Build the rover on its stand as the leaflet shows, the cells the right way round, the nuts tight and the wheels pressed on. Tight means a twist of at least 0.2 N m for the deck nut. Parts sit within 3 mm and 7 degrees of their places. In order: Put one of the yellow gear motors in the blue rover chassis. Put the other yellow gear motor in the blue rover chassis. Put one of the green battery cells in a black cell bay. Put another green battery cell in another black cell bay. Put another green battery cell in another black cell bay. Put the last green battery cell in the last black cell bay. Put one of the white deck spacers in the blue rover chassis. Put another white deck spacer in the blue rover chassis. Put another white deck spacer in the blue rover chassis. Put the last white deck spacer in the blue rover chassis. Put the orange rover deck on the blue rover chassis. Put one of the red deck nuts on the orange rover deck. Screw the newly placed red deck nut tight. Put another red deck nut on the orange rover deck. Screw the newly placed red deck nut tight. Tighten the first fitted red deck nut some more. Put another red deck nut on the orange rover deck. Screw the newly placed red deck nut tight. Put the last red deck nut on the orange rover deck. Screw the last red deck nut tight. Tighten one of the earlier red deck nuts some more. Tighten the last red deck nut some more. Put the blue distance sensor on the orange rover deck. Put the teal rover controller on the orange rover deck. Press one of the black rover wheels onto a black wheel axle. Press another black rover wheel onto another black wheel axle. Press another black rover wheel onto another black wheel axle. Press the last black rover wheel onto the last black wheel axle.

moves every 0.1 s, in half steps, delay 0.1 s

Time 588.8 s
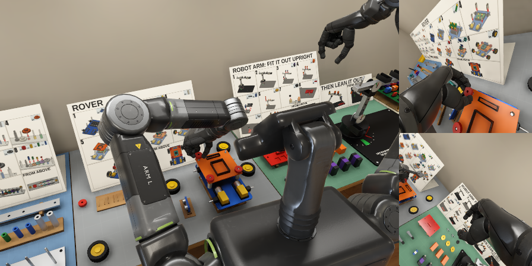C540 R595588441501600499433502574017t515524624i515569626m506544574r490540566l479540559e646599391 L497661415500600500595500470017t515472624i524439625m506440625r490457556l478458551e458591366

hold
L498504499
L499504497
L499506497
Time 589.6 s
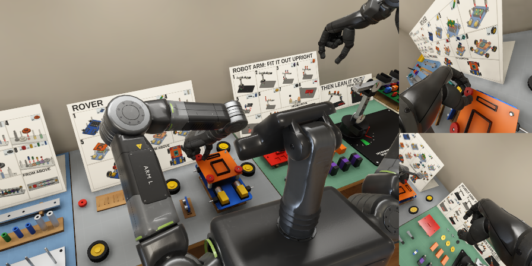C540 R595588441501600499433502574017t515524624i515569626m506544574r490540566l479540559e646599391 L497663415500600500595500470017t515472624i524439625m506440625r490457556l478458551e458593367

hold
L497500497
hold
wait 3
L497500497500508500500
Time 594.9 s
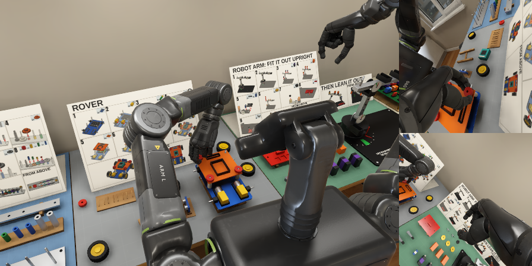C540 R595588441501600499433502574017t515524624i515569626m506544574r490540566l479540559e646599391 L498664414500600499543501590017t514471624i523438625m506440625r490457556l478458551e467604376

Lt500501500i500499500m500499500
Lt500501500i500498500m500498500
Lt500501500i500497500m500497500
Lt500502500i500497500m500497500
Lt500508500i500491500m500490500r500501504l500502503
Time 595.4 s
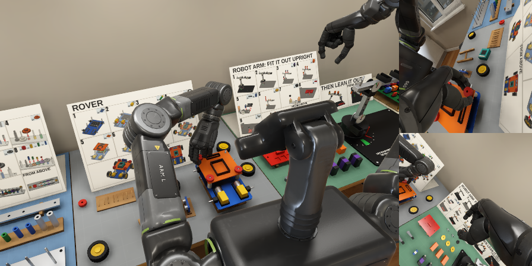C540 R595588441501600499433502574017t515524624i515569626m506544574r490540566l479540559e646599391 L498664414500600499543501590022t514474625i523436626m506438625r490457556l478458551e467604376

Ll500501503
Lt501503500r500502507l501502506
Lm500497500r500501504l500501503
hold
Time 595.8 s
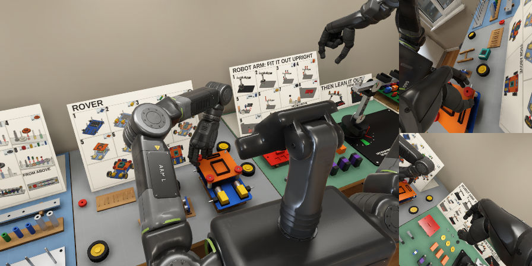C540 R595588441501600499433502574017t515524624i515569626m506544574r490540566l479540559e646599391 L498664414500600499543501590038t514481625i523428626m506429625r490459560l478459554e467604376

Lr500500502l500500502
Lr500500502
Lr500500502
L499498497500496500500r500500502l500500502
L499498497500488500500
L499498497500476500500
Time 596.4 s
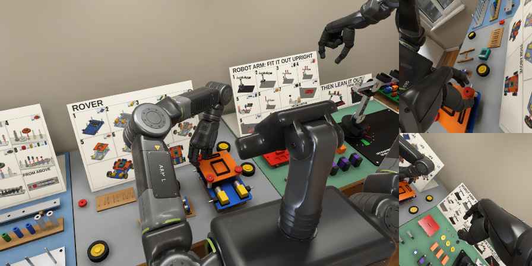C540 R595588441501600499433502574017t515524624i515569626m506544574r490540566l479540559e646599391 L498664414500600499542501591037t515479625i523427626m506427625r490459565l478460558e467604376

L499496497500462500500l501501501
L499496497500446500500e488504498
L499494497500432500500
L498494499502420501500
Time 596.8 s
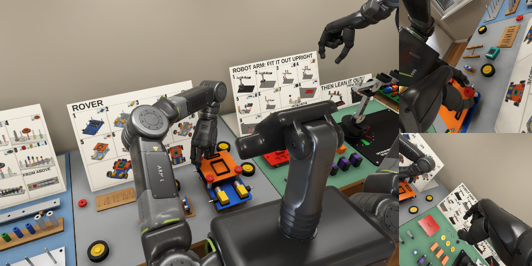C540 R595588441501600499433502574017t515524624i515569626m506544574r490540566l479540559e646599391 L499664414500600499520501598037t515479625i523427626m506427625r490459566l479461560e465605376

L498492499502408501500
L499494497500402500500e430520475
L499492497501398498500
L499494497501396498500e413524460
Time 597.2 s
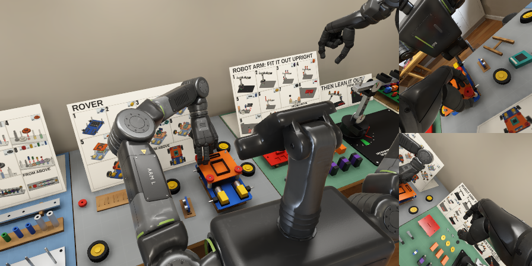C540 R595588441501600499433502574017t515524624i515569626m506544574r490540566l479540559e646599391 L499663414499600500470500595037t515479625i523427626m506427625r490459566l479461560e456607373

L499494497500398500500e411530453
L499496497500398500500
L497500497501398498500
L496494499503398499500e435476430
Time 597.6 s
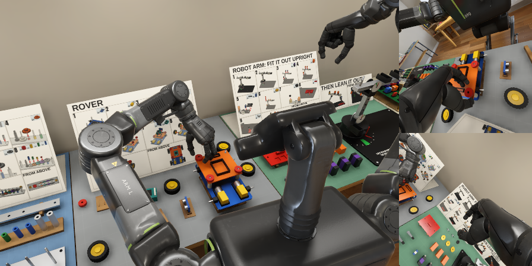C540 R595588441501600499433502574017t515524624i515569626m506544574r490540566l479540559e646599391 L499663414499600499411500546037t515479625i523427626m506427625r490459566l479461560e439611365

L497498497503398499500
L499498497502398501500e468444434
L499500497502398501500
L498498499502402501500e512406447
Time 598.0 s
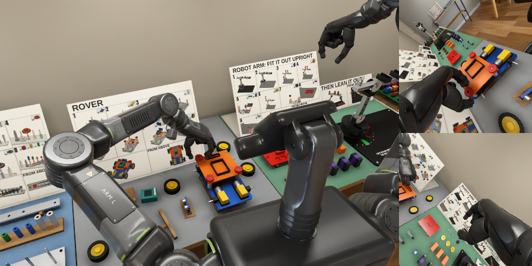C540 R595588441501600499433502574017t515524624i515569626m506544574r490540566l479540559e646599391 L499662415500600499402500478037t515479625i523427626m506427625r490459566l479461560e429605351

L501496498502404501500
L501496496502412501500e583366468
L501498496500428500500e603376478
L498496499500442500500
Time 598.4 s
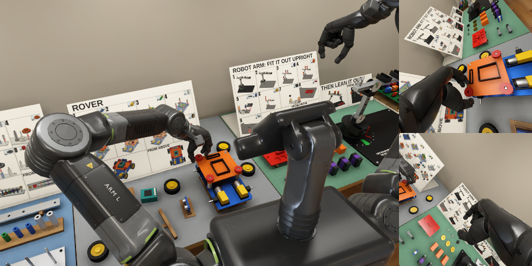C540 R595588441501600499433502574017t515524624i515569626m506544574r490540566l479540559e646599391 L499662415500600500435499424037t515479625i523427626m506427625r490459566l479461560e436584343

L496498500500450500500e598426491
L496498499502450501500e573452494
L497500497500446500500e558468499
L499498497500440500500e550478504
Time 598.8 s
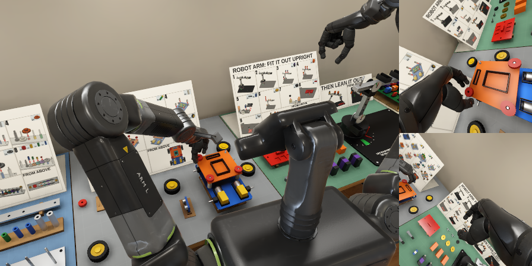C540 R595588441501600499433502574017t515524624i515569626m506544574r490540566l479540559e646599391 L498662416500600500467500406037t515479625i523427626m506427625r490459566l479461560e454568340

L501498498502436501500e537490510
L501498498502424501500e521506523
L499502497500410500500e512520541
L499502497500400500500e512532558
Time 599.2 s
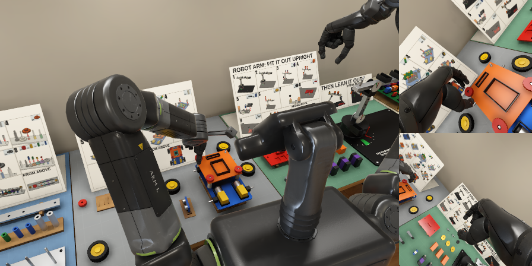C540 R595588441501600499433502574017t515524624i515569626m506544574r490540566l479540559e646599391 L498662415499600500509500400037t515479625i523427626m506427625r490459566l479461560e461566342

L501504496500398500500e512544569
L501504496500404500500e511552571
L501504496500412500500e508558567
L500502496500426500500e505556560
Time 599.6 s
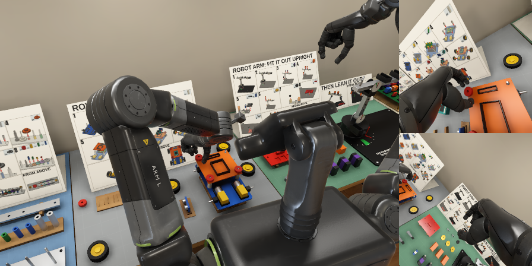C540 R595588441501600499433502574017t515524624i515569626m506544574r490540566l479540559e646599391 L498663415500600500569500428037t515479625i523427626m506427625r490459566l479461560e463573353

L500502496500438500500e502554550
L497500497500456500500
L497502497498470499500
L499498497500484500500
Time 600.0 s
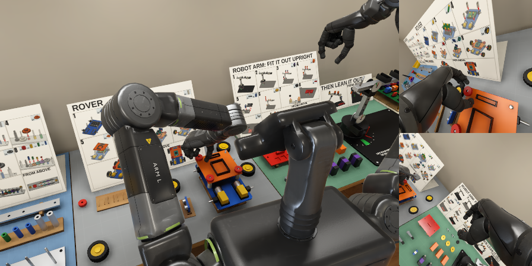C540 R595588441501600499433502574017t515524624i515569626m506544574r490540566l479540559e646599391 L498664415499600500593501463037t515479625i523427626m506427625r490459566l479461560e464583363

hold
L499498497
hold
hold
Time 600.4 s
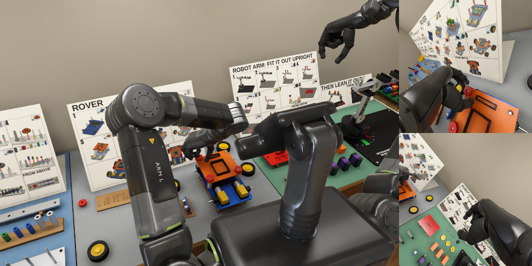C540 R595588441501600499433502574017t515524624i515569626m506544574r490540566l479540559e646599391 L498664415499600500595501470037t515479625i523427626m506427625r490459566l479461560e465583364

Lt500494500i501506500m500505500
hold
Lt500494500i500506500m500505500
Lt500494500i500507500m500505500
Lt500494500i500507500m500505500
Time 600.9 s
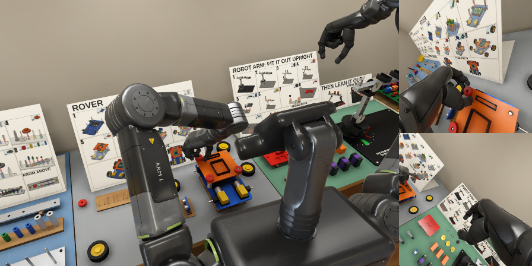C540 R595588441501600499433502574017t515524624i515569626m506544574r490540566l479540559e646599391 L498664415499600500595501470026t515474625i524433626m506432625r490459566l479461560e465583364

Lt500495500i500507500m500505500
Lt500500499i500502499m500506499
Lm500506500
Lt500493498i499506498m500501499
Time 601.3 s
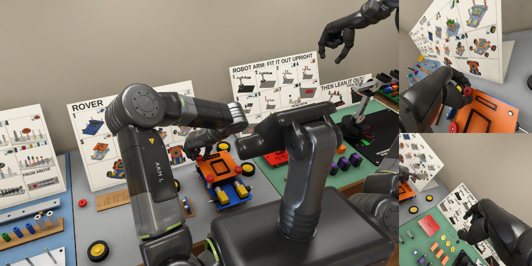C540 R595588441501600499433502574017t515524624i515569626m506544574r490540566l479540559e646599391 L497664415499600500595501470020t515472625i524437626m506438626r490459566l479461560e465583364

Lt501488498i499508499m500502499r500500499l500500498
Lt501487498m500502498r500500497
Ll501500497
Lm500504498r500500497
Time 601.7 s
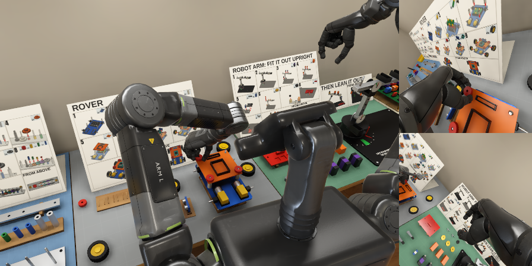C540 R595588441501600499433502574017t515524624i515569626m506544574r490540566l479540559e646599391 L498664415499600500595501470018t515470625i525438627m506438625r490459564l479461558e465583364

Li498508497r500500497l501500497
L499498497500504500500e494508504
L499498497500510500500r500500497l500500498
L499498497500520500500r500499497l500500498e473518503
L499500497500534500500
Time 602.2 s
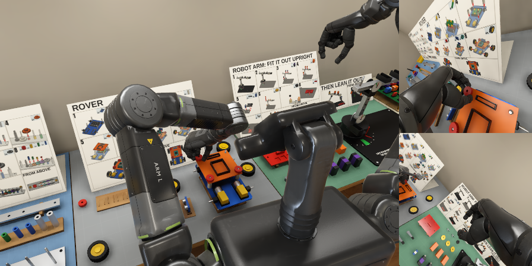C540 R595588441501600499433502574017t515524624i515569626m506544574r490540566l479540559e646599391 L498664415499600500595501467017t515470625i525438626m506438625r490460560l479461555e464584364

L499500497500548500500
L499498497500564500500r500499498l500499499
L499500497500574500500t501488497
L498500499501580498500t501487497l500499499
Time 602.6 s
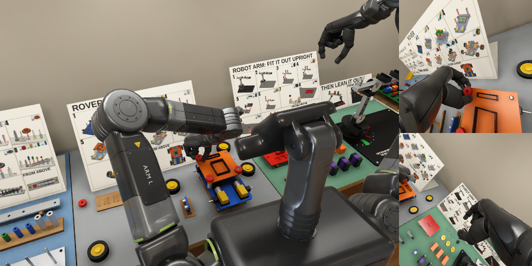C540 R595588441501600499433502574017t515524624i515569626m506544574r490540566l479540559e646599391 L498664415499600500580501441017t515470625i524438626m506438625r490459558l479461553e456586361

L500500500501580498500t501487496i498509497r499499499l500499499
L500500500501580498500t501486495m500505498e431520463
L500500500500580500500t501487497i498508498m500504499l500499499
L499498497500582500500t502489497i499507498m500503499r500499499l500499499
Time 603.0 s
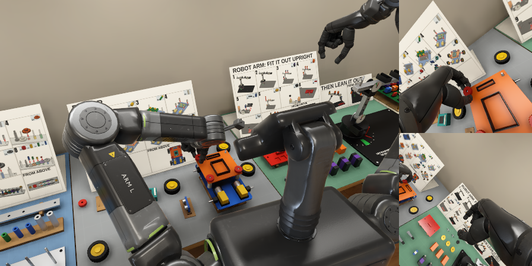C540 R595588441501600499433502574017t515524624i515569626m506544574r490540566l479540559e646599391 L498664415500600500539500408017t514470625i524439626m506438625r490458557l478459552e443589355

L499498497500582500500
L499498497501580498500e447536465
L499498497501580498500
L499498497501580498500
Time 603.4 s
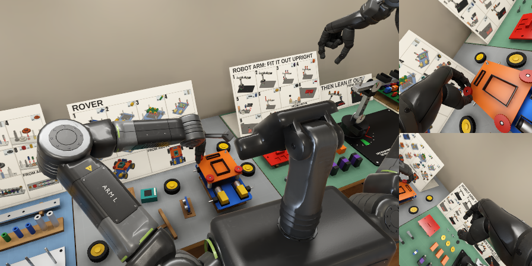C540 R595588441501600499433502574017t515524624i515569626m506544574r490540566l479540559e646599391 L498664416500600500484500401017t515471625i524439626m506438625r490457556l478458551e431595347

L501498498500582500500
L501498498500582500500
L501498498500582500500
L499498497501582498500
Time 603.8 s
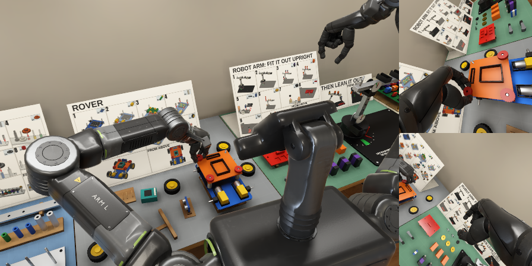C540 R595588441501600499433502574017t515524624i515569626m506544574r490540566l479540559e646599391 L499664416500600500436500423017t515471625i524439626m506438625r490457556l478458551e425604346

L500498496501582498500e505554532
L500498496500582500500
L500498496500584500500
L501498496500582500500
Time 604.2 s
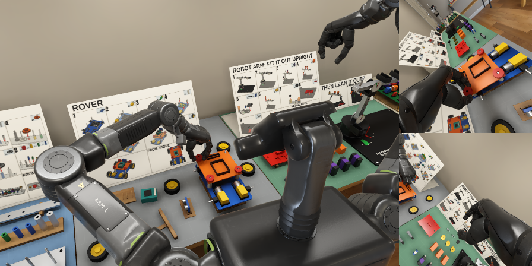C540 R595588441501600499433502574017t515524624i515569626m506544574r490540566l479540559e646599391 L499664415500600499405500468017t515471625i525439626m506438625r490457556l478458551e425615351

L501498496501582498500e542524553
L501498496500582500500
L500498496500582500500t501487497m500504499
L500498496502580501500t502485496i498508498m500505498e560506551
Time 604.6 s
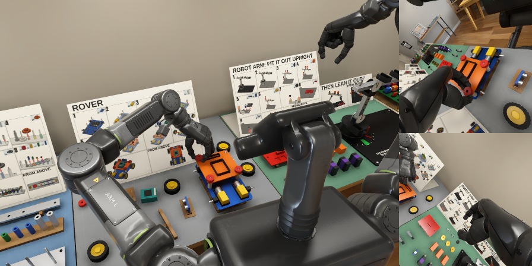C540 R595588441501600499433502574017t515524624i515569626m506544574r490540566l479540559e646599391 L499664415501600499403501523017t515471625i525439626m506438625r490457556l478458551e432621361

L500498496502582501500e563494548
L500498496502582501500
L501500498499582502500t501485496e569494544
L501498498499580502500
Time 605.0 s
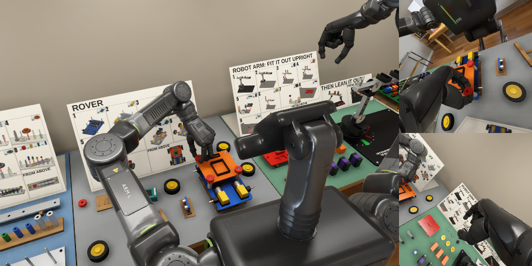C540 R595588441501600499433502574017t515524624i515569626m506544574r490540566l479540559e646599391 L499664414501600500429501570017t516471625i524439626m506439625r490457556l478458551e443621370

L499498497501580503500e565484532
L497498497502580501500e560464521
L497498497502582501500e563434514
L497498497501582503500e564426507
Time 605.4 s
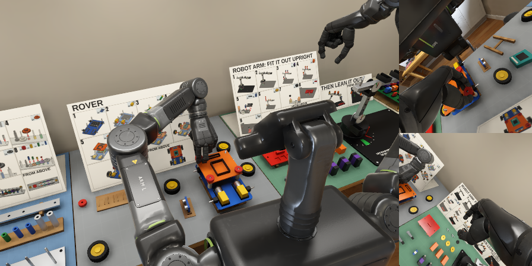C540 R595588441501600499433502574017t515524624i515569626m506544574r490540566l479540559e647598390 L499664414501600499476501597017t516471625i524439626m506439625r490457556l478458551e455618376

L497498497501576503500t499485496m500503499e558436505
L499498497501566503500e545454500
L496498499502552501500
L496498499502536501500e520480499
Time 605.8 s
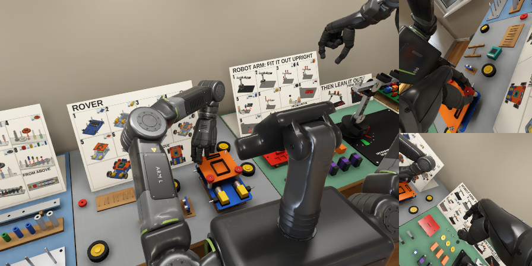C540 R595588441501600499433502574017t515524624i515569626m506544574r490540566l479540559e646599391 L498664414500600498526501597017t516471625i524438626m506439625r490457556l478458551e465606377

L496498499502522501500
hold
L499500497500504500500t500489497i499507498m500503499
hold
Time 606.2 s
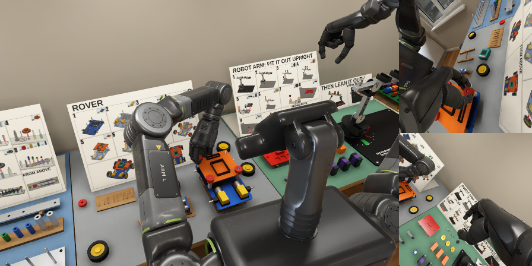C540 R595588441501600499433502574017t515524624i515569626m506544574r490540566l479540559e646599391 L498664414500600499543501590017t515470625i524438626m506438625r490457556l478458551e468603376

L499498497
Lt500491498i499506498
L499498497502500501500t500496499i500502499m500501499
Lt500501500i500499500m500499500
Lt500501500
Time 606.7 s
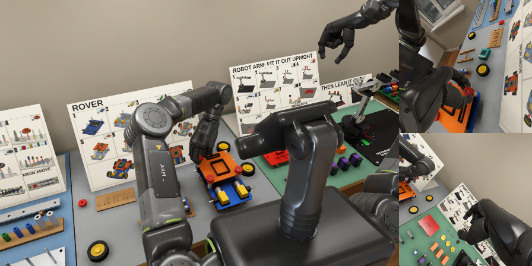C540 R595588441501600499433502574017t515524624i515569626m506544574r490540566l479540559e646599391 L498664414500600499543501590018t515471625i525438626m506438625r490457556l478458551e468603376

Lt500502500i499498500m500498500
Lt500502500i499498500m500497500
Lt500504500i500495500m500495500
Lt500508499i500490499m500491500r500501502l500501501
Lt500506499i500492499m500493500r500502506l501502505
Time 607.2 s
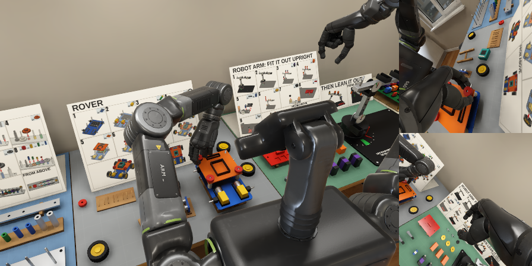C540 R595588441501600499433502574017t515524624i515569626m506544574r490540566l479540559e646599391 L498664414500600499543501590025t515474625i524435626m506434625r490457556l478458551e468603376

Lt500503500m500496500r500502504l500502504
Li500499500r500502507l501502504
Lr500501505l501502503
Ll501501503
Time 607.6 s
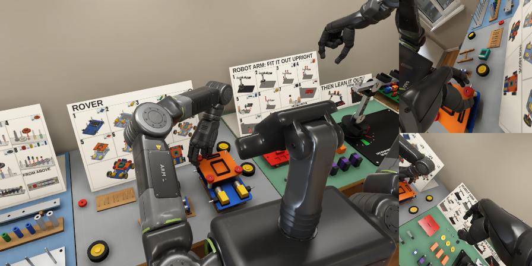C540 R595588441501600499433502574017t515524624i515569626m506544574r490540566l479540559e646599391 L498664414500600499543501590037t515479625i524427625m506427625r490459561l478461555e468603376

Lr500500502
hold
L499500497500494500500r500500501l500499501
L499500497500486500500
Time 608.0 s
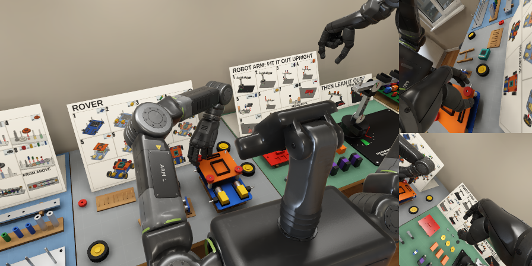C540 R595588441501600499433502574017t515524624i515569626m506544574r490540566l479540559e646599391 L498664414500600499543501590037t515479625i524427626m506427625r490460566l479462558e468603376

L499498497500472500500
L499496497500458500500l500500501
L499496497500442500500e487506499
L498494499500428500500
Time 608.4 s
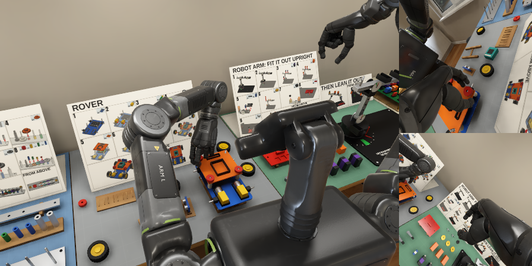C540 R595588441501600499433502574017t515524624i515569626m506544574r490540566l479540559e646599391 L498664414500600499523501597037t515479625i524427626m506427625r490460566l479461559e466605376

L498490499502414501500e464500488
L498490499501404498500e443510482
L497492497501398498500e422522474
L497494497500398500500e412530466
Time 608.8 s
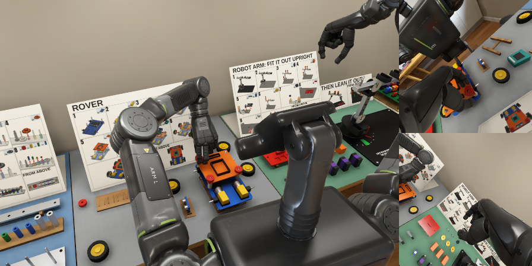C540 R595588441501600499433502574017t515524624i515569626m506544574r490540566l479540559e646599391 L499663414500600499465501594037t515479625i524427626m506427625r490460566l479461560e460605374

L499494497500398500500e409536458
L499496497500398500500
L498496499503396499500
L499498497502398501500
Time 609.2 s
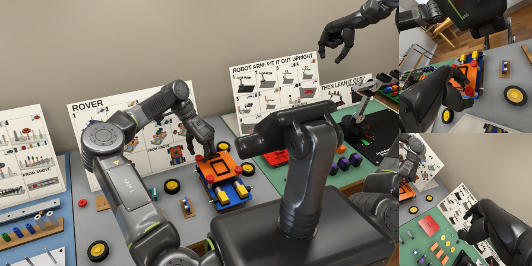C540 R595588441501600499433502574017t515524624i515569626m506544574r490540566l479540559e646598391 L499662415500600499413500549037t515479625i524427626m506427625r490460566l479461560e442611367

L499498497503398499500
L500500496501398498500e452462430
L500500496503398499500
L499498497502398501500e493418440
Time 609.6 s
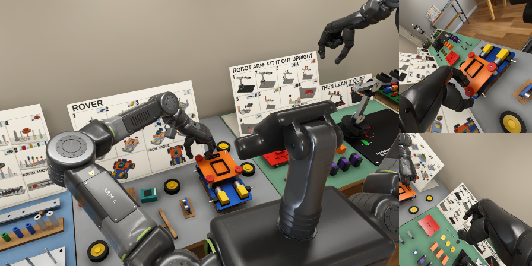C540 R595588441501600499433502574017t515524624i515569626m506544574r490540566l479540559e646599391 L499663415500600499402500482037t515479625i524427626m506427625r490460566l479461560e430607354

L501496498502400501500
L501496496502404501500e563370460
L501498496500418500500
L499496497500434500500
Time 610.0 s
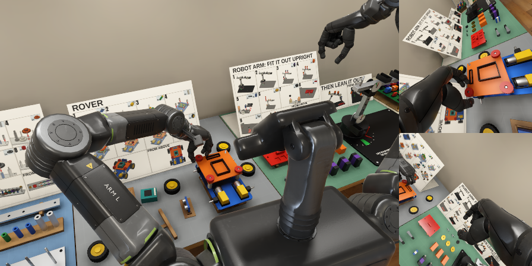C540 R595588441501600499433502574017t515524624i515569626m506544574r490540566l479540559e646599391 L499662415500600500433500426037t515479625i524427626m506427625r490460566l479461560e433588344

L498498499500448500500
L497498497502452501500e592434490
L497498497502452501500e567458494
L498498495500446500500e554472499
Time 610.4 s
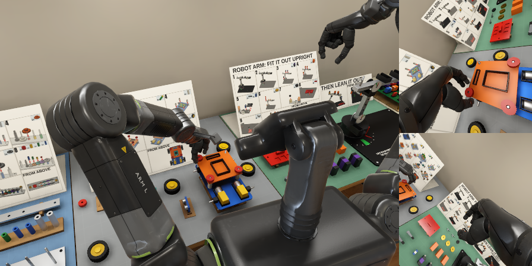C540 R595588441501600499433502574017t515524624i515569626m506544574r490540566l479540559e646599391 L499662416500600500464500407037t515479625i524427626m506427625r490460566l479461560e452569340

L498498499500442500500e547480505
L500498500500436500500e536492512
L500500500500422500500e520508527
L499502497500408500500e511522543
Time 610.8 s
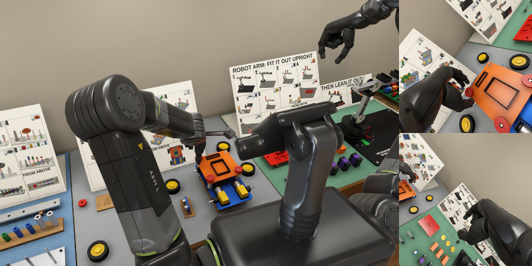C540 R595588441501600499433502574017t515524624i515569626m506544574r490540566l479540559e646599391 L498662416500600500503500400037t515479625i524427626m506427625r490460566l479461560e461565341

L499502497502400501500e512534558
L499504497502398501500e512546569
L499504497500404500500e511554571
L499502497498412499500e508558567
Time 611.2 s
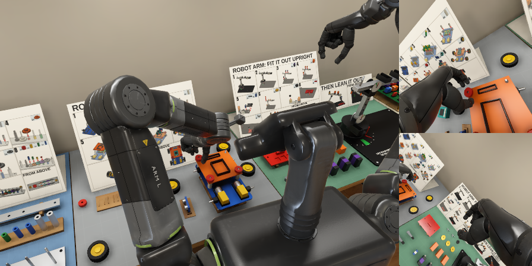C540 R595588441501600499433502574017t515524624i515569626m506544574r490540566l479540559e646599391 L498663416500600501564501423037t515479625i524427626m506427625r490460566l479461560e463571351

L500502496498428499500e505556560
L500500496500442500500e501552548
L500500496500458500500
L500502496499470502500
